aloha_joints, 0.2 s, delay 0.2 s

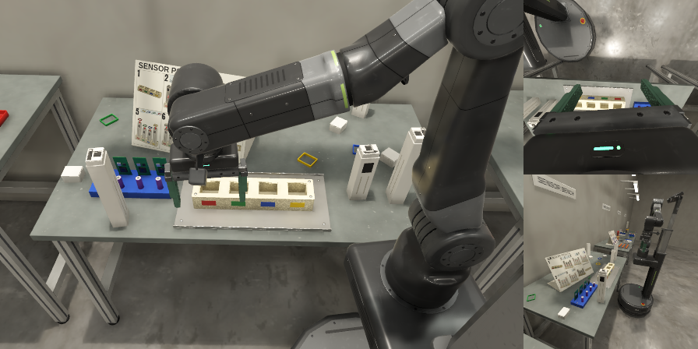R joints -85 23 87 0 71 85, 163 437 386, 0 0 -100, 0 100 0, 110. Torso joints 499. Base. Camera -308 408 926, 69 -10 -72, -13 -99 2
[-1.485, 0.393, 1.512, 0.000, 1.237, 1.485, 1.00, 0.499, 0.000, 0.000, 0.000]

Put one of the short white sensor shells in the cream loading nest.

[-1.485, 0.392, 1.513, 0.000, 1.237, 1.485, 1.00, 0.499, 0.078, 0.044, -0.100]
